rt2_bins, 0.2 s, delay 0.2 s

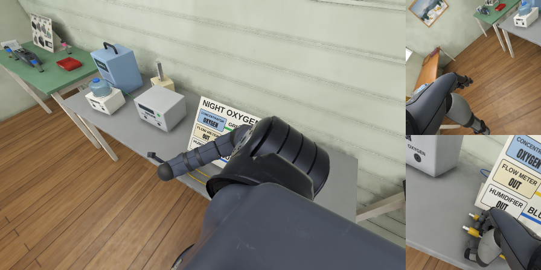R 415 -357 -1, 23 -7 -97, -5 -100 6, 12, tips 17 28 106, 18 66 108, 6 44 74, -10 40 66, -21 39 59. L 430 218 468, 0 0 -100, -100 0 0, 96, tips 15 12 123, 21 -106 124, 4 -106 125, -13 -107 122, -28 -104 102. Base. Head -58 50. Camera 91 -65 738, 34 -55 -77, -85 -53 0

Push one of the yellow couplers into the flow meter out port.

0 128 128 126 128 128 128 223 128 128 128 128 128 128 128 128 128 128 128 128 128 128 128 128 128 128 128 128 128 0 128 128 128 128 128 128 128 128 128 128 128 128 128 128 128 128 128 128 128 128
